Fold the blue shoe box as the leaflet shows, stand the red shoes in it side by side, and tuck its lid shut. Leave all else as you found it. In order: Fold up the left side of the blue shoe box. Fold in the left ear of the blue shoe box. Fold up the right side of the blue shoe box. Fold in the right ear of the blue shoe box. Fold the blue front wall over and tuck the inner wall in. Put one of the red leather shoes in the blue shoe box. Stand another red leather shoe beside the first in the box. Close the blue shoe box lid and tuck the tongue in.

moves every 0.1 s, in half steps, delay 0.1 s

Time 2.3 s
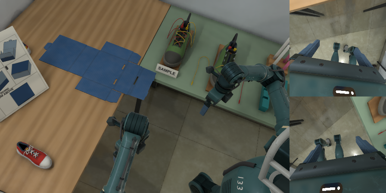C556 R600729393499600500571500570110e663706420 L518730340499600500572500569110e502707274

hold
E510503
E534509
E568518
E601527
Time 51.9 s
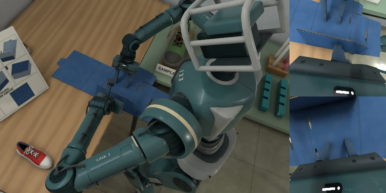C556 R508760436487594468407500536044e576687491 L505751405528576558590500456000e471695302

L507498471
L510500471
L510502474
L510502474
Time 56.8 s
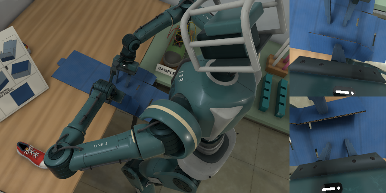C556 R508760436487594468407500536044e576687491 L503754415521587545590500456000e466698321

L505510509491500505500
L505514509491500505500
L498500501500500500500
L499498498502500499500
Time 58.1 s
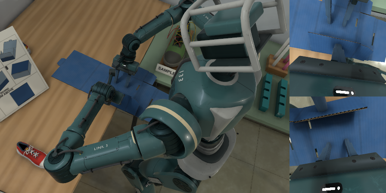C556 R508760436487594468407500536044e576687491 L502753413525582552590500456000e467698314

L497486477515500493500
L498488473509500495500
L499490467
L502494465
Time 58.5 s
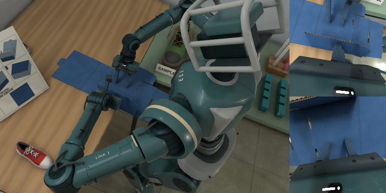C556 R508760436487594468407500536044e576687491 L502750407527577558590501456000e470695304

L505498462
L512500461
L517504460
L515508464
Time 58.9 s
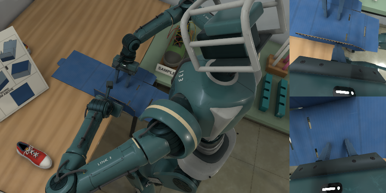C556 R508760436487594468407500536044e576687491 L504750399527577558590501456000e473692296

L512508467
L511508470
L514510473
L517510476
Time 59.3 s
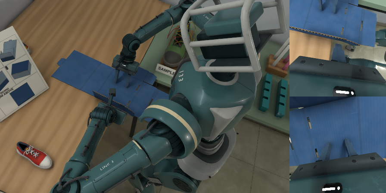C556 R508760436487594468407500536044e576687491 L507751392527577557590501456000e476690290

L519510476
L521508475
L521508478
L513504487
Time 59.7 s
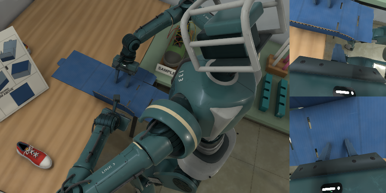C556 R508760436487594468407500536044e576687491 L511753387527577558590501456000e478689287

hold
hold
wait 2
L507506502494500502500
L515510506491500505500
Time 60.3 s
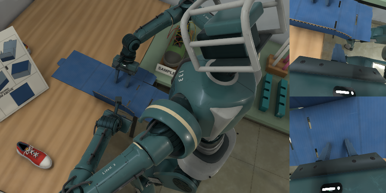C556 R508760436487594468407500536044e576687491 L512753387527577557590500456000e478689287

L519510510489500506500
L520510509489500506500
L520512509488500505500
L518512509488500505500
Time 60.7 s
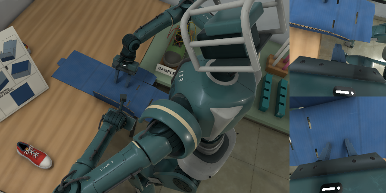C556 R508760436487594468407500536044e576687491 L516756389524583551590501456000e475695294

L516508513
L517506517
L513504515498500504500e491516530
L509502511498500507500
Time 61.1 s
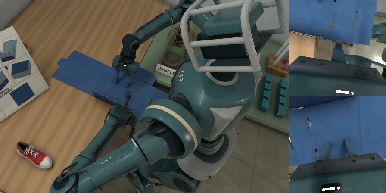C556 R508760436487594468407500536044e576687491 L520757391523585547590500456000e473700301

hold
hold
hold
L501500504491500502500
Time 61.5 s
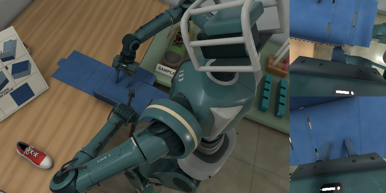C556 R508760436487594468407500536044e576687491 L521757392520586546590503456000e472701303

L505500509483500504500
L510500515481500505500
L510500518485498507500
L509500521489498512500
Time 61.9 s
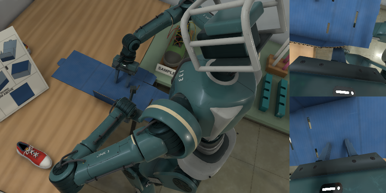C556 R508760436487594468407500536044e576687491 L522757394517591537590501456000e470705315

R500506500 L508500522491498518500
L505498525494498521500
R499506498 L502498527495498519500
L497500528497498518500
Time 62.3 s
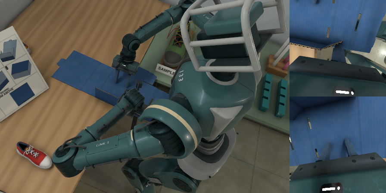C556 R508760436488594468407500536044e576687491 L523757399505595531590509458000e469709329

L493500526497498518500
L488500526495496519500
L485500523494496518500
L484500518495498512500
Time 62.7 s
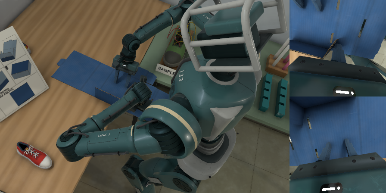C556 R508760436488594468407500536044e576687491 L521757404491596527589520459000e471711341

L484500516494500508500
L485500513492500506500
L483500511492498506500
L482500510494498505500
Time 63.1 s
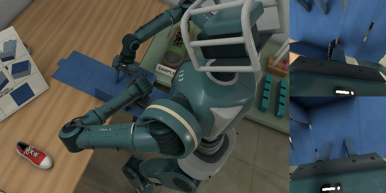C556 R508760436487594468407500537044e576687491 L518757407485597521588523459000e471710346

L482500507493500504500
L483500504494500502500
R502508499 L483502504494498502500
L486502501
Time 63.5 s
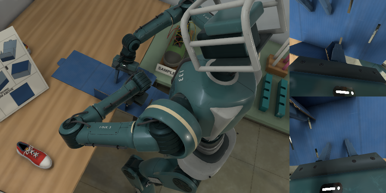C556 R508760436487594468407500537044e576687491 L515757408483597517588523458000e470708348

L488500502498500501500
Le494490499
L497500500
hold
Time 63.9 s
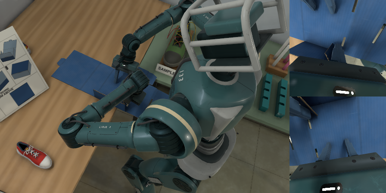C556 R508760436487594468407500537044e576687491 L513757408482597515588523458000e470707348

hold
hold
hold
hold
L498502501
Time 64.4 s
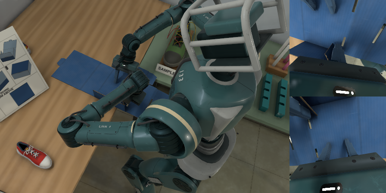C556 R508760436487594468407500537044e576687491 L513757408482597515588523458000e470707348

L498502504
L505502503502502499500
L514500504504502499500
L520500502506502498500
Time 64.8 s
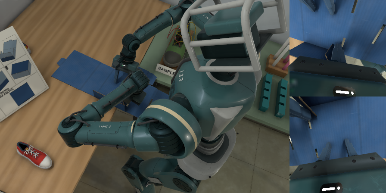C556 R508760436487594468407500537044e576687491 L514757409482597517588523458000e470707348

L521500501509500495500
L523502499509500495500
R503504500500500500493 L522500498509502495500
R504482505 L520500502509502495500
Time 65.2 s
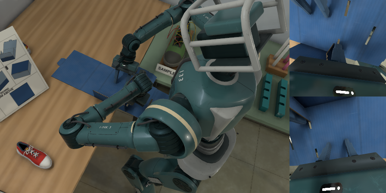C556 R508760436487594468407500537043e576687491 L519757409486596523588523459000e471710347

R505458512499500498487 L517500504506500495514
R507448518500504500500 L513502515496500493506
R515458521498508501494 L507502528490500490509
R523468525498514501500 L488500533487500490500
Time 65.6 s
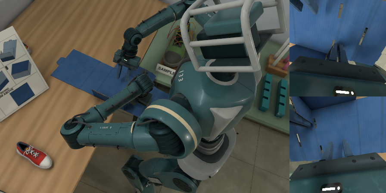C556 R510752439486594468408500539024e580683494 L521757412491597522589518458006e472710350

R533474530497518500493 L470500530486502493514
R538478536497522500500 L458500527486502493500
R543482543498522501494 L456500526488500495516
R541488544498520501500e567486515 L452500521489498496500
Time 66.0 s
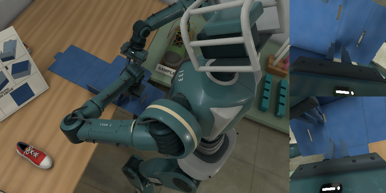C556 R518747447481593469415500553011e593680498 L514757417496599512590509456029e471707352

R540494539497520500497 L451500517489500496522
R540502527 L449502511489500496500
R545508517500506500494 L449504511489500496521
R552518506 L454510510490500498500
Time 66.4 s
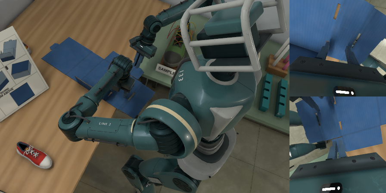C556 R527746453477593470420500561000e605679500 L503758420499600504590503456059e470705352

R553522498500500500500 L459514510493500498500
R536516496 L475512508
R512506498
hold
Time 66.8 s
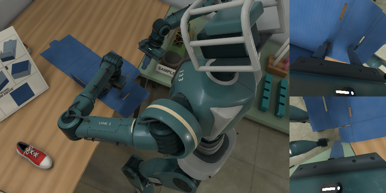C556 R534750453477593470421500561000e612680500 L498760422500600501590500456065e470704352

hold
hold
L500502500
hold
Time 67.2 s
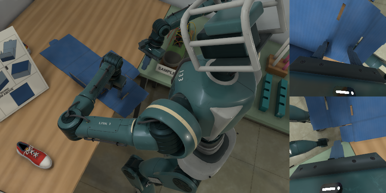C556 R534750453477593470420500561000e612680500 L498760422500600501590500456065e470704352

L500504500
L500504500
L500506500
hold
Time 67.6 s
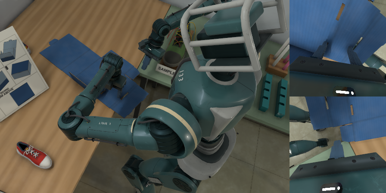C556 R534750453477593470420500561000e612680500 L498760422500600501590500456065e470705352

L500504500
L500504500
L500506500
hold
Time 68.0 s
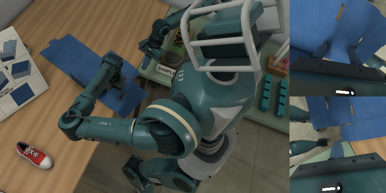C556 R534750453477593470420500561000e612680500 L498761422500600501590500456065e470705352

L500500500
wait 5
L508490504500512500500
L515482511498524501500
L501484520498526501500
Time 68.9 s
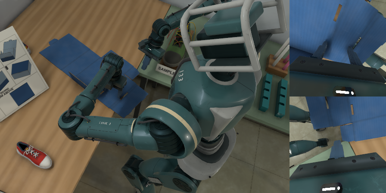C556 R534750453477593470420500561000e612680500 L499759423500600501586501449065e470704354

L482492525500522500500
L465496534500518500500
L456496538500516500500
L455498540
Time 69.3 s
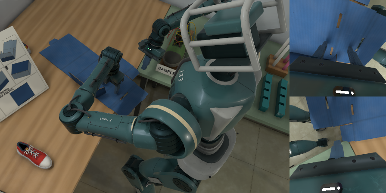C556 R534750453477593470420500561000e612680500 L493758429500600500578500437065e470701359

L455498537
L457498533
L457500530
L456502526
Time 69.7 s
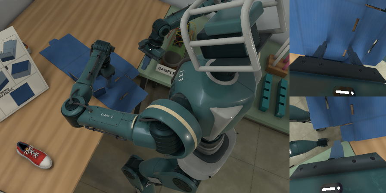C556 R534750453477593470420500561000e612680500 L483758436500600500577500436065e471700363

L454504523
L451508517
L453510513
L471506506
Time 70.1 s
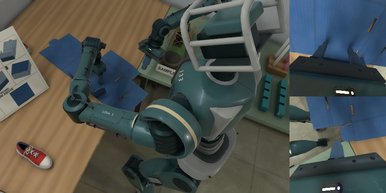C556 R534750453477593470420500561000e612680500 L474759440500600500577500436065e472699366

L488502502
hold
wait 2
L500502500
hold
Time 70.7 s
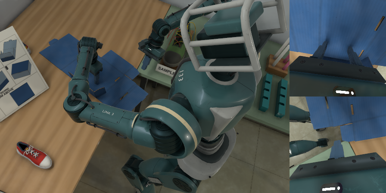C556 R534750453477593470420500561000e612680500 L472760440500600500577500436065e472699366

L500504500
L500504500
L500504500
L500504500
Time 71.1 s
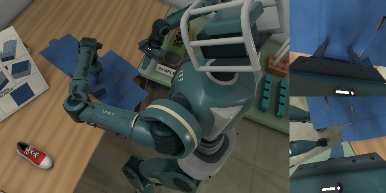C556 R534750453477593470420500561000e612680500 L472760440500600500577500436065e473699366

hold
L500502500
L501502502
L501504502
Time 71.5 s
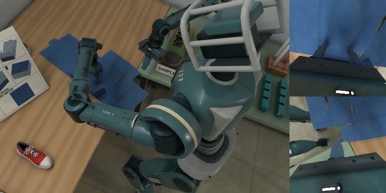C556 R534750453477593470420500561000e612680500 L472761440500600500577500436065e473700366

L500504500
L499504498
hold
hold
L500500500
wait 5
L500502500
L500504500
L500508500
L500510500
hold
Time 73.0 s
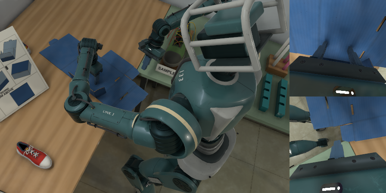C556 R534750453477593470420500561000e612680500 L472761440500600500577500436065e473700366

L500508500
L502508496
L502508490
L504508483
L505508481
L506510479
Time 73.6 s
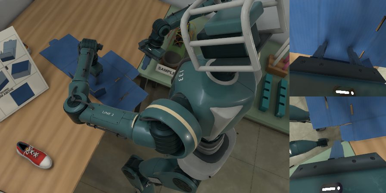C556 R534750453477593470420500561000e612680500 L473761439500600501577500436065e472700364

L505510481
L505510481
L503508479
L505508478
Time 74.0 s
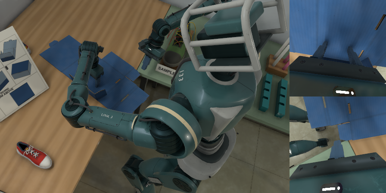C556 R534750453477593470420500561000e612680500 L474761436500600501577500436065e471701361

L505508481
L505510481
L505510481
L505510478
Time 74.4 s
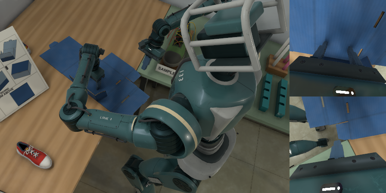C556 R534750453477593470420500561000e612680500 L475761432500600501577500436065e470701357

L505508481
L505508481
L505508481
L505508481
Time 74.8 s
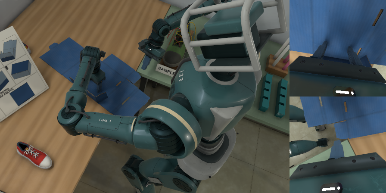C556 R534750453477593470420500561000e612680500 L476761429500600501577501436065e469701354

L505508481
L505508481
L505508481
L505508481
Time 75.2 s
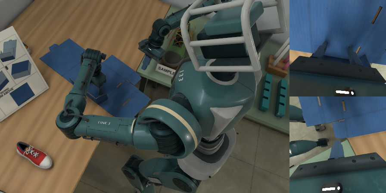C556 R534750453477593470420500561000e612680500 L477761425500600501577500436065e468702351

L505508481
L505508481
L505508481
L505508481
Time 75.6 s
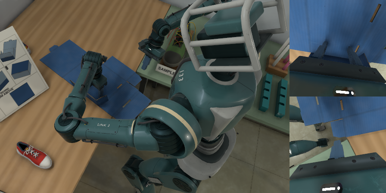C556 R534750453477593470420500561000e612680500 L478761422500600501577500436065e468702348

L505508481
L506508479
L505508481
L505508481
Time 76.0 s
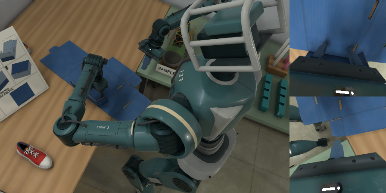C556 R534750453477593470420500561000e612680500 L479761419500600501577500436065e467702345

L505508481
L504508483
L502506490
hold
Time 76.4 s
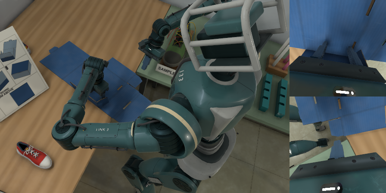C556 R534750453477593470420500561000e612680500 L480761416500600501577500436065e467702343

hold
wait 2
L498504494
L495502488
L494502484500498500500
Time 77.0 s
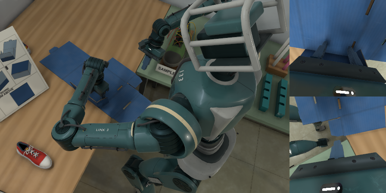C556 R534750453477593470420500561000e612680500 L480761415500600501577500436065e467702342

L492502484
L492500484
L494500484
L497500484
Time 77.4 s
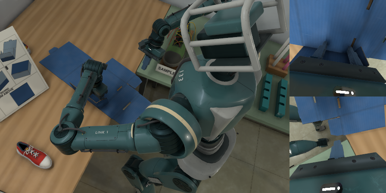C556 R534750453477593470420500561000e612680500 L479761411500600501578500437065e466702338

L502500483
L504502483
L504502483
L504502483
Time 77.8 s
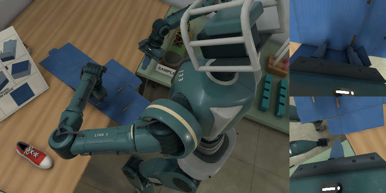C556 R534750453477593470420500561000e612680500 L479761408500600501578500437065e466702334

L504502483
L504502483
L504502483
L504502483
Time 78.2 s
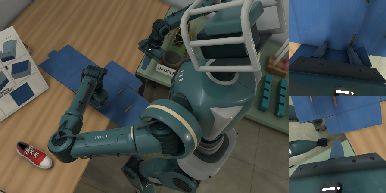C556 R534750453477593470420500561000e612680500 L480761405500600501578500437065e466701331

L504502483
L503502482
L503502482
L505502481
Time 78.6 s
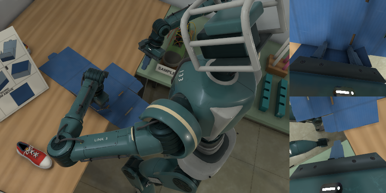C556 R534750453477593470420500561000e612680500 L481761401500600501578500437065e466701328

L504502483
L504502489
L500502500
L497502521
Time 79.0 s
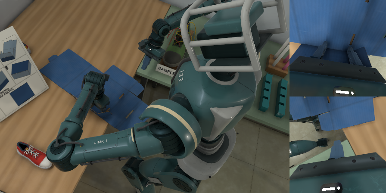C556 R534750453477593470420500561000e612680500 L482761398500600501578500437065e466701326

L495500541
L492500550
L492498550
L492498550
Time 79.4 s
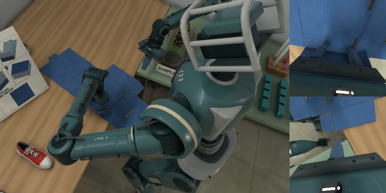C556 R534750453477593470420500561000e612680500 L481761406500600500578500437065e466702335

L494496546
L496498529
hold
hold
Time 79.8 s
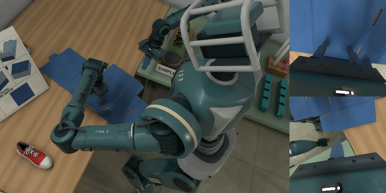C556 R534750453477593470420500561000e612680500 L480761414500600500578500437065e467702341

hold
hold
L500500503
L499500506
L498500507500498500500
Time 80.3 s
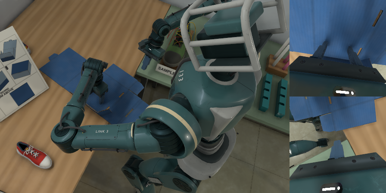C556 R534750453477593470420500561000e612680500 L480761414500600501578500437065e467702341

L497500505
L498500504
L498500504
L500502503500498500500
